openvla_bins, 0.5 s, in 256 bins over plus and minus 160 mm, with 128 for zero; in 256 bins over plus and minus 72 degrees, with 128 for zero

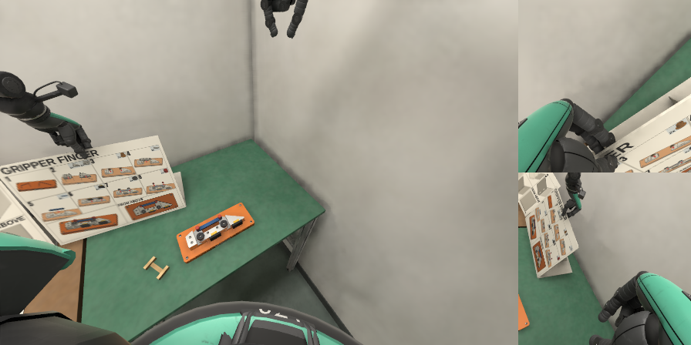R 43 -266 317, 0 70 71, -91 -30 30, 8, tips 15 31 125, 15 63 125, 6 43 74, -10 40 66, -21 39 59. L -536 -58 531, 12 87 49, 38 41 -83, 0, tips 16 -40 124, 25 -52 125, 6 -52 124, -10 -40 59, -21 -40 53. Base. Camera 611, 0 -70 -71

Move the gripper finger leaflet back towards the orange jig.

128 128 128 128 128 128 19 128 128 128 128 128 128 128 128 128 128 128 128 128 128 128 140 133 96 139 125 131 0 128 128 128 128 128 128 128 128 128 128 127 127 128 127 127 128 128 128
